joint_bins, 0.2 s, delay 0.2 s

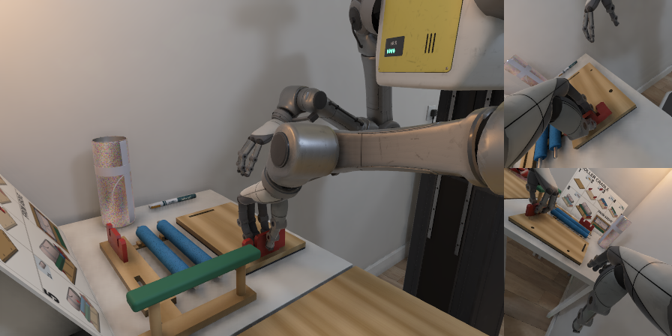R joints -24 14 -15 143 12 -74 -3, 369 -239 81, 9 3 -100, 94 34 10, 104, tips 9 -10 133, 25 112 135, 7 113 135, -11 113 131. L joints 41 52 -79 121 43 -39 14, 463 83 42, -3 -3 -100, -33 94 -2, 1, tips 17 -39 133, 25 -57 136, 6 -57 134, -11 -56 131. Torso joints 821. Base. Camera 635 615 351, -25 -93 -28, -97 26 1

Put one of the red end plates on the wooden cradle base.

128 128 128 128 128 128 128 255 128 128 128 128 128 128 128 128 128 128 128 128 125 129 130 129 125 130 130 0 128 128 128 128 128 128 128 128 128 128 128 128 128 128 128 128
